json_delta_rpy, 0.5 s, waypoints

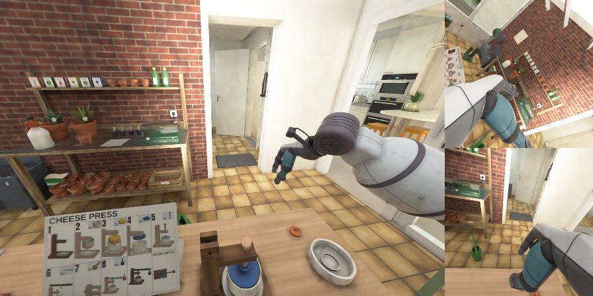R 650 -307 354, 10 32 -94, 94 -35 -1, 31, tips 21 22 153, 22 93 154, 9 54 93. L 569 492 725, 80 -59 -12, -56 -80 20, 119, tips 21 14 152, 30 -130 154, 6 -130 154. Base. Camera 219 -15 674, 90 -17 -41, -18 -98 0

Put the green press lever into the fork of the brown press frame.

{"right": {"position": {"x": -1.5, "y": -1.4, "z": 0.5}, "rotation": {"roll": 0.1, "pitch": -0.1, "yaw": 0.0}, "thumb": {"thumb_x": -0.1, "thumb_y": 0.1, "thumb_z": 0.0}, "index": {"index_x": 0.0, "index_y": -0.3, "index_z": 0.0}, "middle": {"middle_x": 0.0, "middle_y": 0.6, "middle_z": -0.4}}, "left": {"position": {"x": -2.0, "y": -1.8, "z": 1.3}, "rotation": {"roll": 0.1, "pitch": -0.1, "yaw": 0.0}}, "base": {"forward": 15.3, "left": 13.5, "turn_left": -0.8}}
